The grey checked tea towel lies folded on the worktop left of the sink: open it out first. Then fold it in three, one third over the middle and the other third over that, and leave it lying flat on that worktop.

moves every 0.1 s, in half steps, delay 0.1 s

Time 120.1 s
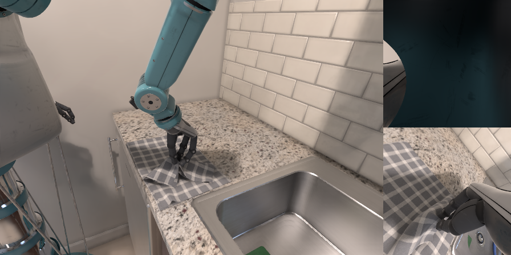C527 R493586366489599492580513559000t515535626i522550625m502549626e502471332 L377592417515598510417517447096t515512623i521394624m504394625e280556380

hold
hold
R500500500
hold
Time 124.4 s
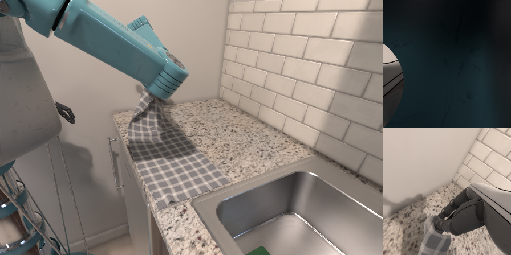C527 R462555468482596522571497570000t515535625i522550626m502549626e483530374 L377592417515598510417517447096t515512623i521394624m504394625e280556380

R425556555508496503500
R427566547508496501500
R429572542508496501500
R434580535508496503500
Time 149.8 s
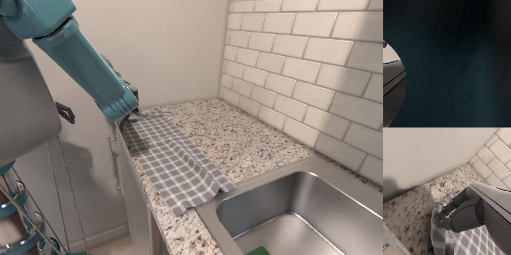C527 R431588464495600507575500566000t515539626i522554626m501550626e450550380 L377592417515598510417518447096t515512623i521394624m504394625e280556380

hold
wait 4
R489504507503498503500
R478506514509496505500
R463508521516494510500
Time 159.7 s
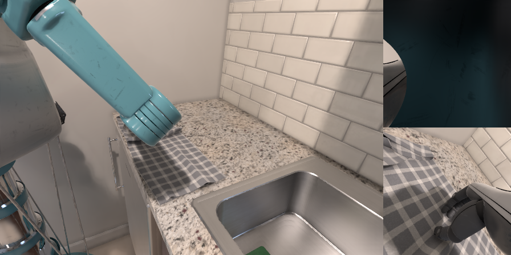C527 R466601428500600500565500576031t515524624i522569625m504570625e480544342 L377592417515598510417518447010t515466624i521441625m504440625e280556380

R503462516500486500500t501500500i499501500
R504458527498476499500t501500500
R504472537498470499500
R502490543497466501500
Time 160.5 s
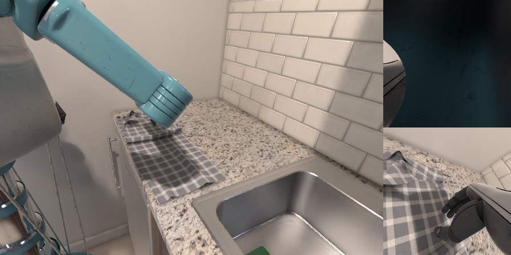C527 R467593441500600497530502595031t515524624i521570625m504570625e486538350 L377592417515598510417518447010t515466624i521441625m504440625e280556380

R504500546499464502500
R502500545499464502500
R502498543500464500500
R502500539498468499500
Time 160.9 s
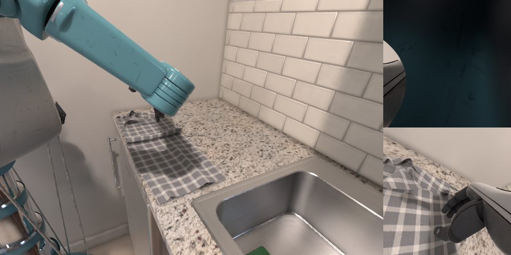C527 R467593451500600496504504600031t515524624i521570625m504570625e487535358 L377592417515598510417518447010t515466624i521441625m504440625e280556380

R502500530498476499500
R499498521500484500500
R501500509500492500500
hold
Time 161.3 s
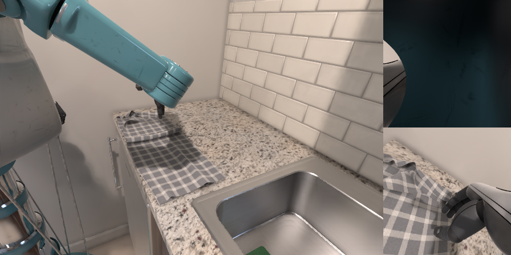C527 R468592456501600496488504599031t515524624i521570625m504570625e486533364 L377592417515598510417518447010t515466624i521441625m504440625e280556380

hold
R497500501502498501500m500499500
R493504508504494501500t500505500i500495500m500495500
R487508515506488502500m500495500
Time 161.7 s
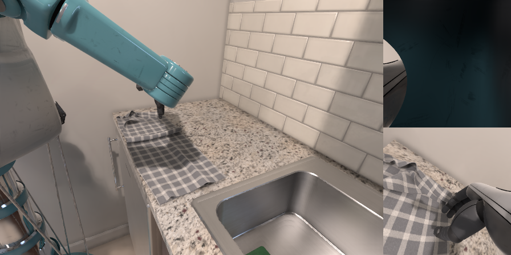C527 R468593457501600497486504599031t515524624i521570625m504569625e486533365 L377592417515598510417518447010t515466624i521441625m504440625e280556380

R481512519509484503500m500495500
R480512521509482503500t500504500i500495500m500495500
R481512519509484503500t500504500i500495500
R481510519508486503500t500504500
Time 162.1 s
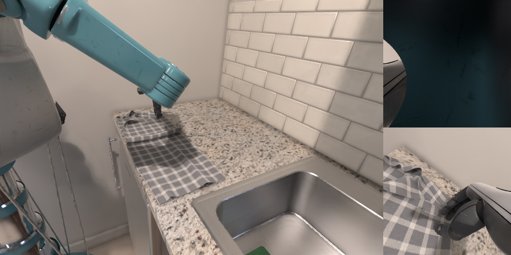C527 R464595460499600501477498597020t515529624i521565625m504563626e484534367 L377592417515598510417517447010t515466624i521441625m504440625e280556380

R488508511506490502500t500504499i500497499m500498499
Rt500501500i500499500m500499500
hold
Rm500501500
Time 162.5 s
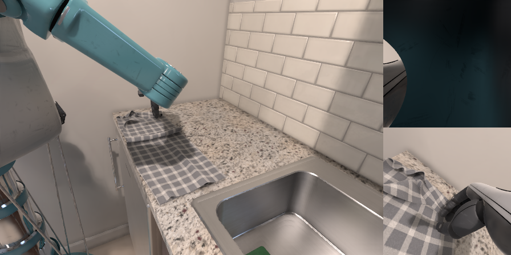C527 R462596463498600506470494595012t515533624i521560625m504560625e483535369 L377592417515598510417518447010t515466624i521441625m504440625e280556380

R500502500
R502510501499502497500
R502518501
R500520500
R500520500
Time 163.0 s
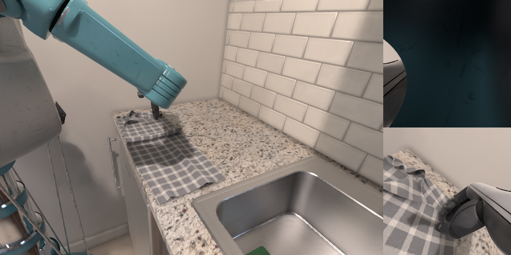C527 R462598463498600505470495595014t515532624i521560625m504561625e482535369 L377592417515598510417518447010t515466624i521441625m504440625e280556380

R502514501
R502508501
R500506500
hold
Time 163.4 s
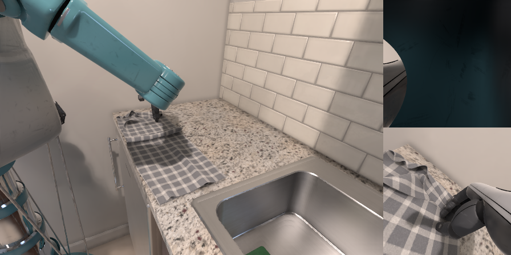C527 R462601463499600505470495595014t516532624i521560625m504561625e481536369 L377592417515598510417518447010t515466624i521441625m504440625e280556380

hold
Rt499501500
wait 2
R499506502t499494500i500507500m500506500
R499506504t499486500i500512500m500511500
R498504506t499478500i500517500m500515500
R499504504t500472499i500517500m500516500
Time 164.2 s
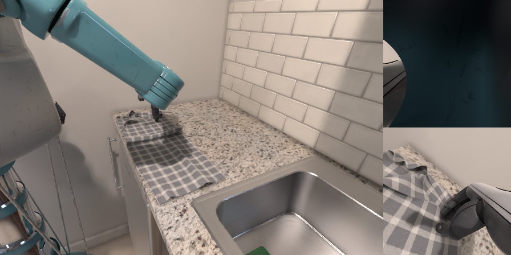C527 R462601463499600505471495595018t515531624i521564625m504564625e481536370 L377592416515598510417518447010t515466624i521441625m504440625e280556380

R499506504t500474498m500512500
R499506504t501481498
R499506504t501488499
R499506504t501502501i500497500m500498500
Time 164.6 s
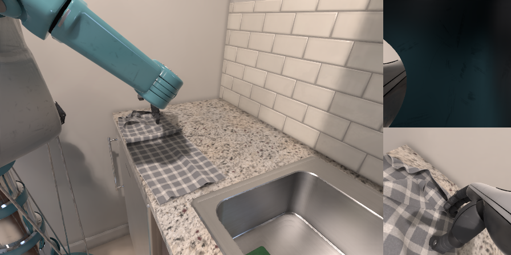C527 R461601465499600505470495595064t515503623i521582625m504582625e480536371 L377592417515598510417518447010t515466624i521441625m504440625e280556380

R499506504t500515502i500492500m500495500
R499508504t501526500i500486499m500492499
R498508506t501529499i500486498m500493499
R497506508500500500500t501520498m500493499
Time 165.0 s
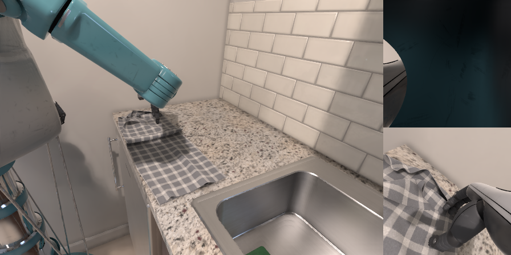C527 R461601466499600505471495595058t515505624i521577625m504579625e479536373 L377592416515598510417518447010t515466624i521441625m504440625e280556380

R497504508t500495501i500511501m500505501
R498504506t499482501i500517502m500510501
R498504506t499479501
R499506504t499482500
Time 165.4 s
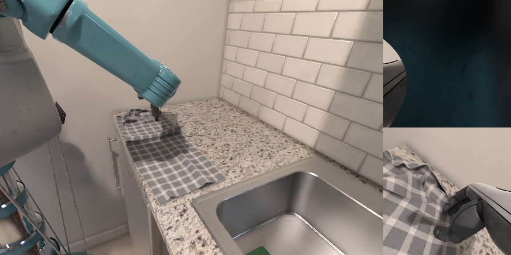C527 R461601468499600505470495595043t516520624i521577625m504579625e478536374 L377592417515598510417518447010t515466624i521441625m504440625e280556380

Rt500487500
R498508499
hold
Rt500498499
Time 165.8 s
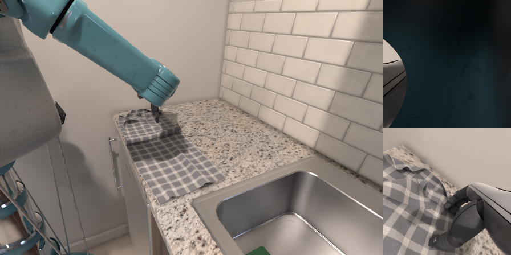C527 R460601469499600505471495595064t515504624i521583626m504583625e478536375 L377592417515598510417518447010t515466624i521441625m504440625e280556380

Rt501500500
R501506496t501501500
Rt501496500i500506500m500506500
R500506500t502489499i500512499m500512500
R499506504t502482498i500515500m500516500
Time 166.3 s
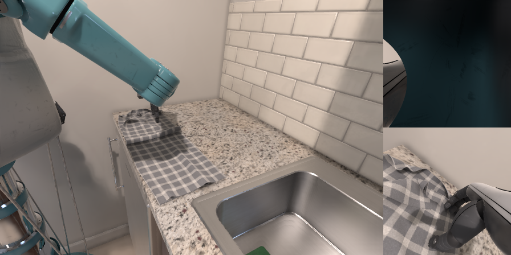C527 R460601469499600505470495595069t514503624i521587626m504587625e478536375 L377592417515598510417518447010t515466624i521441625m504440625e280556380

R499506504t502479496i500517499m500517500
R499504504500500500500t502483495m500512500
R498504506t501488495
R497500508t500495497
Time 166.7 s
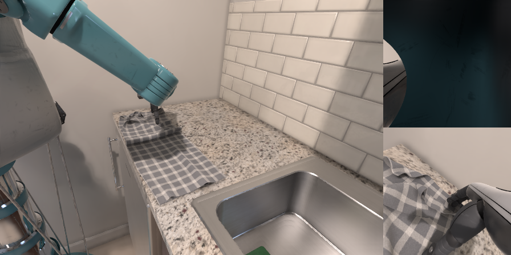C527 R460601470499600504471496595096t517481620i521605624m504605625e477536376 L377592417515598510417517447010t515466624i521441625m504440625e280556380

R497498508500500500500t499505503
R497498508t500509505
R497500508t500509504
R497500508t499505502
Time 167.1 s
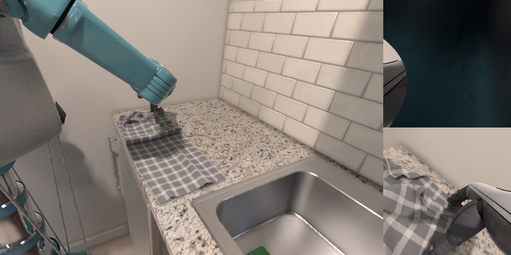C527 R459601471499600504470496595096t516484622i521606624m504606625e476536378 L377592417515598510417518447010t515466624i521441625m504440625e280556380

R498502506t499504501
R497502508t499504501
R497504508
R497504508500500500500t499503501
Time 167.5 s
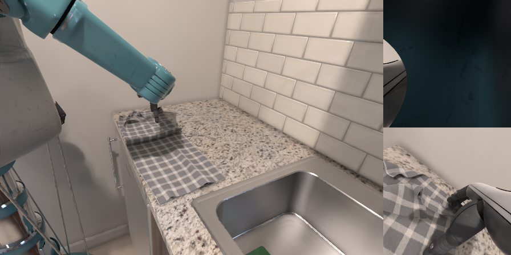C527 R459601473499600504470496595096t515487623i521606624m504606625e475536379 L377592417515598510417518447010t515466624i521441625m504440625e280556380

Rt499503501
Rt500504502
hold
Rt500505501
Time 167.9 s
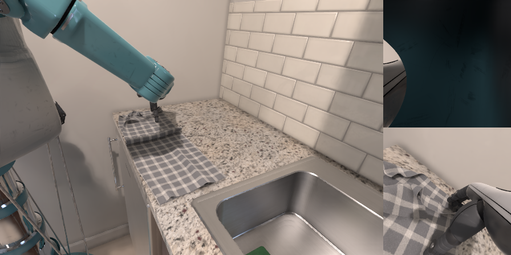C527 R459601474499600503471497596096t515486623i521606624m504606625e474536381 L377592417515598510417518447010t515466624i521441625m504440625e280556380

R500498500500500500500
R500486500
R501474498502502501500t500503501
R504458495502506501500t500498500
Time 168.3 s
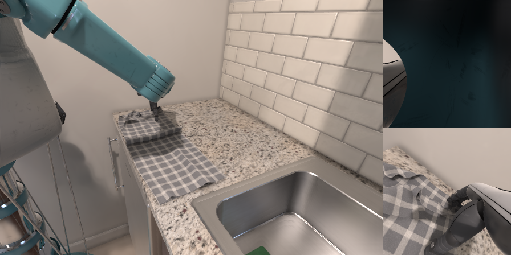C527 R459599474499600503471497596096t515491623i521606624m504606625e474535381 L377592417515598510417517447010t515466624i521441625m504440625e280556380

R508450484500510500500t500497500
R520456460498518499500
R532470437497526501500
R542478419497532501500t500499500
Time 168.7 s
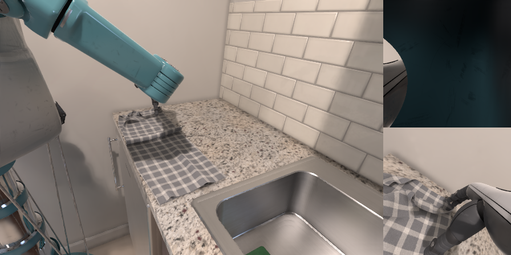C527 R462590468500600503481497598096t515489623i521606624m504606625e480534375 L377592417515598510417518447010t515466624i521441625m504440625e280556380

R544480412496536501500
R545482410496536501500
R545482410496536501500
R545482410496536501500
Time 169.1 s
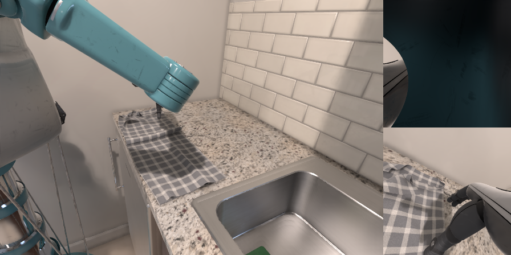C527 R471586449500600501506499600096t515488623i521606624m504606625e489532357 L377592417515598510417518447010t515466624i521441625m504440625e280556380

R545482410495536503500
R545482410495536503500
R546484408496536501500
R546492408496536499500
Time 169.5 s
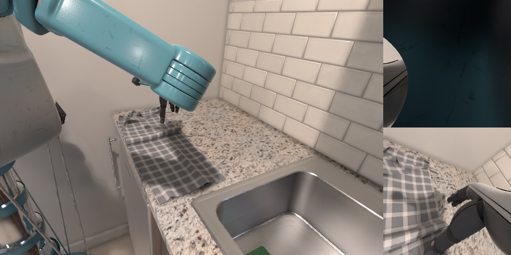C527 R481582430499600499533501595096t515488623i521606624m504606625e495524340 L377592417515598510417518447010t515466624i521441625m504440625e280556380

R544500405498536499500
R543510405498532499500
R541518404500530500500
R541524404500528500500
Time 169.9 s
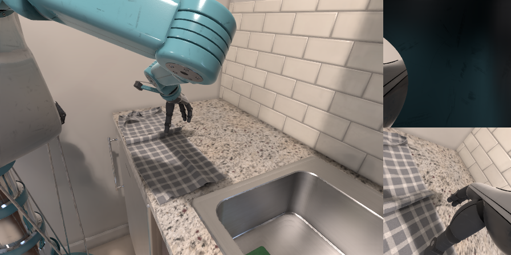C527 R489582412499600498553502585096t515488623i521606624m504606625e500508327 L377592417515598510417518447010t515466624i521441625m504440625e280556380

R541526404500528500500
R541526404500528500500
R541524404500530500500e502440507 Le502500501
R541524404500530500500
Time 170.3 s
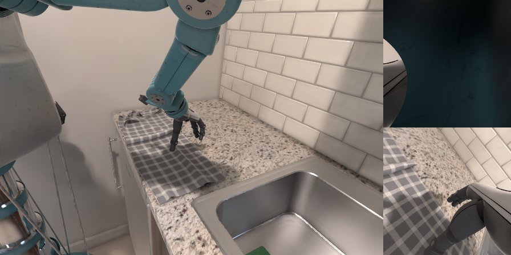C527 R499588389499600499570501571096t515488623i521606624m504606625e502488326 L377592417515598510417518447010t515466624i521441625m504440625e280556380

R540524406501530498500
R536524413501526498500
R532520424501522498500
R523514444500518500500
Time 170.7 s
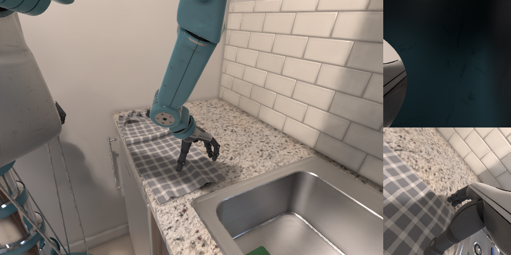C527 R507593370500600500583500556096t515488623i521606624m504606625e502481326 L377592417515598510417518447010t515466624i521441625m504440625e280556380

R517510463500512500500
hold
hold
R500500500
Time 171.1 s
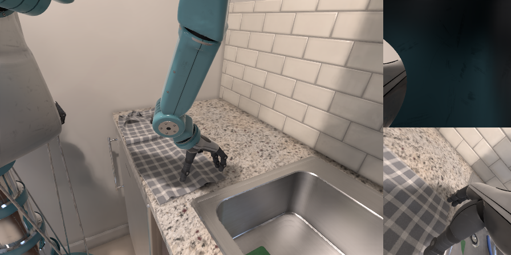C527 R509594364500600500587500550096t515488623i521606624m504606625e502481325 L377592417515598510417518447010t515466624i521441625m504440625e280556380

hold
R501502498t500505501i500493501m500497500
R499508497t500507501i500492501m500495500
R499512496501500498500t500506501
R499516496501498496500t500505501m500495500
R499516496t500501501i500498500m500499500
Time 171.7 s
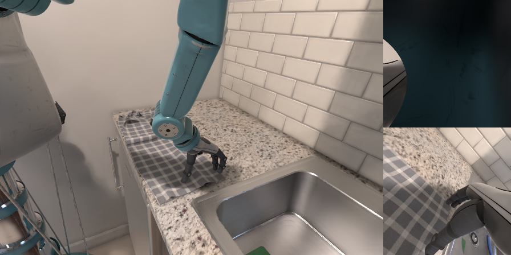C527 R510596363501600500587499550092t515493624i521598625m504602625e502482325 L377592417515598510417518447010t515466624i521441625m504440625e280556380

Rt500508502i500494501m500498500
Rt501500500i500500501m500499500
Rt500503501i500497501m500497500
Rt500495498i500504499m500498500
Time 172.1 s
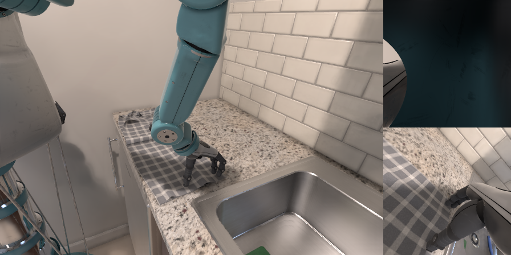C527 R509598362502600501586498550083t515499626i521594626m504600625e502484324 L377592417515598510417518447010t515466624i521441625m504440625e280556380

R500502500t499500500i500500499m500499500
R499510502t500506500i500497500m500498500
R497518501t500499499i500502500m500500499
R500514500m500501500
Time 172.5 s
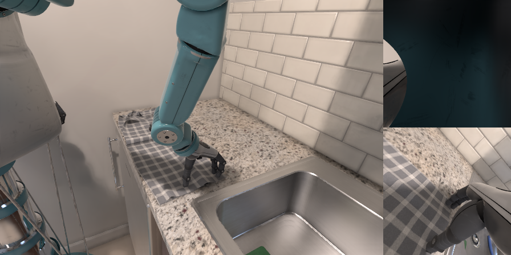C527 R509599363502600501586498550083t515498625i521595625m504598625e502485324 L377592417515598510417518447010t515466624i521441625m504440625e280556380

R500504500m500501500
R500498500
hold
R500502500
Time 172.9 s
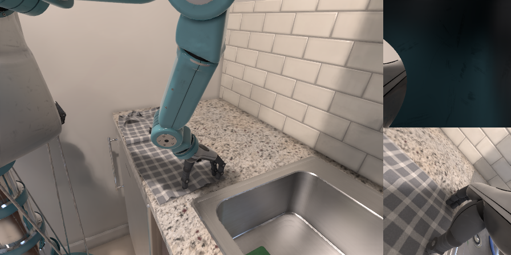C527 R509600363502600501586498550087t515496624i521598626m504598625e502487324 L377592417515598510417518447010t515466624i521441625m504440625e280556380

R500504500
hold
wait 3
R500502500
R500504500
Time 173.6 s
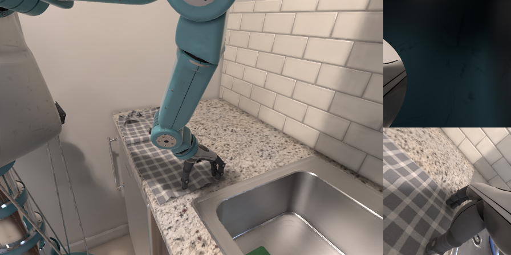C527 R509601363502600501586498550088t515496624i521598626m504598625e502488323 L377592417515598510417518447010t515466624i521441625m504440625e280556380

R500504500
hold
R500504500
Rt501501501
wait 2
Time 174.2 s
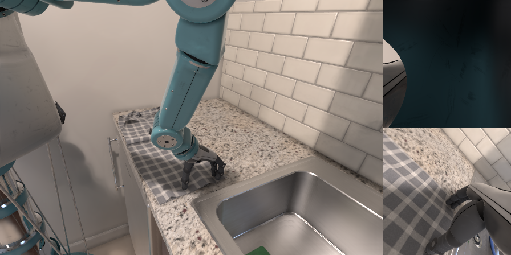C527 R509601363502600501586498550088t515495624i521598626m504598625e502488323 L377592417515598510417518447010t515466624i521441625m504440625e280556380

hold
Rt501500500i500501500m500501500
R502504494t501493498i500507499m500508500
R505504485t501491498i500508499m500511501
R508504477t501490497m500510500
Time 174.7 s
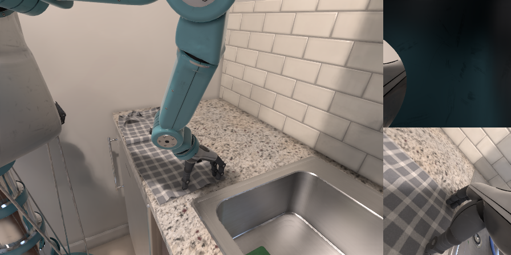C527 R509601363501600501586498550089t515495625i521599625m504598625e502488323 L377592417515598510417518447010t515466624i521441625m504440625e280556380

R511504474t500492497m500508499
R513504473m500505499
R513502473t498497498
R511502472m500501500
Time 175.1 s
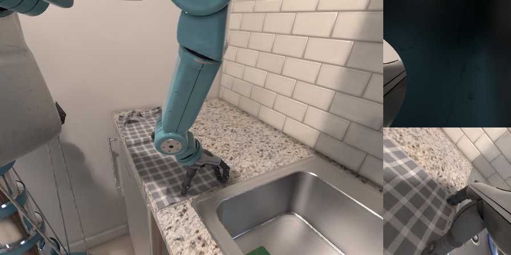C527 R512601358502600501586498550096t517485622i521604625m504610625e502486324 L377592417515598510417518447010t515466624i521441625m504440625e280556380

R511502472t498501500i500502499m500499500
R514502471t499503502i500503499m498497500
R517504468t500503502m497496500
R518504464m492495501
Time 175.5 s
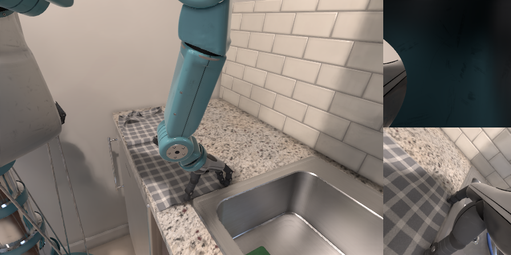C527 R513601354501600502585498552096t515485621i521604625m511612624e502485324 L377592417515598510417518447010t515466624i521441625m504440625e280556380

R520502460t502503501m489493501
R519502462t500503501m486491502
R520502467t499503501m483489502
Rm482486503
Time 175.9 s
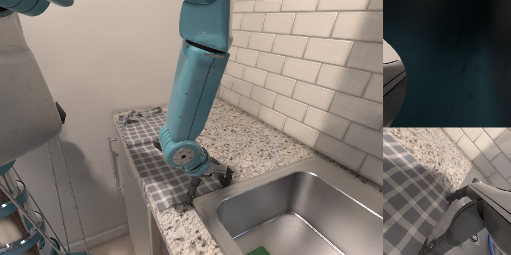C527 R514602351500600503583498555096t517487623i525607624m517614623e502485324 L377592417515598509417517447010t515466624i521441625m504440625e280556380

Rt498503501i495501500m481484503
Ri494501499m480483502
R515502475t497503500i494501499m479481502
R510502482t497504501i493501499m478480502
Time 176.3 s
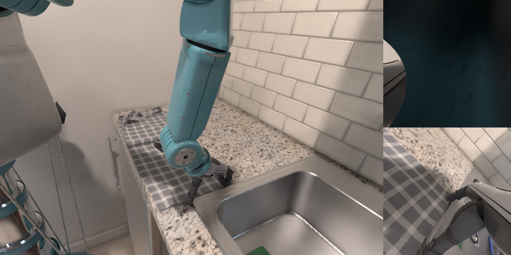C527 R514601351500600503582499557096t517487623i525606624m516613623e502484324 L377592417515598509417517447010t515466624i521441625m504440625e280556380

R506500487i493502499m478479502
R505498491i494503498m479478501
R504490489t501504501i496504498m481478501
R504478487t502504501i498505498m483478500
